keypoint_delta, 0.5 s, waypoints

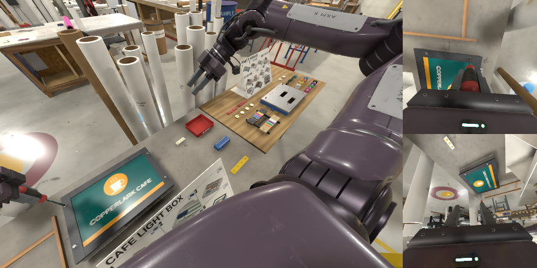R -31 268 440, -67 71 -23, 32 0 -95, 47. L -579 491 127, 0 100 0, -70 0 71, 29. Base. Head -32 50. Camera 1577, 0 77 64, 100 0 0

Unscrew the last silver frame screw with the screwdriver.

R500499500499500500499500500 L499500499515499461485499541 B500500500
